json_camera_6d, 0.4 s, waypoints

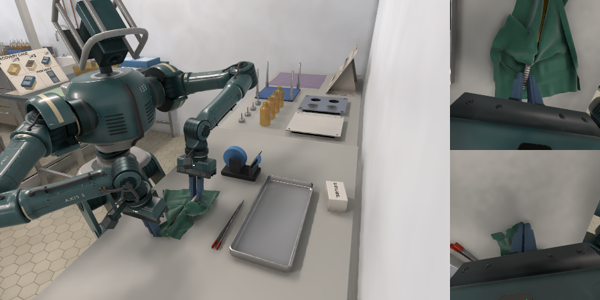R -188 211 773, 14 76 64, -91 -15 38, 2. L -88 139 893, -4 95 29, -91 -15 38, 10. Base. Camera 1440, -5 -88 -48
{"right": {"position": [-0.188, 0.211, 0.773], "rotation": [-0.384, 0.633, -0.672, -0.913, -0.151, 0.379], "gripper": 0.002}, "left": {"position": [-0.088, 0.139, 0.893], "rotation": [-0.404, 0.254, -0.879, -0.914, -0.154, 0.376], "gripper": 0.010}, "base": [0.000, 0.000, 0.000]}

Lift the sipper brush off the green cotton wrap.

{"right": {"position": [-0.184, 0.215, 0.757], "rotation": [-0.384, 0.634, -0.671, -0.913, -0.152, 0.379], "gripper": 0.000}, "left": {"position": [-0.089, 0.136, 0.891], "rotation": [-0.403, 0.254, -0.879, -0.914, -0.153, 0.375], "gripper": 0.005}, "base": [0.000, 0.000, 0.000]}
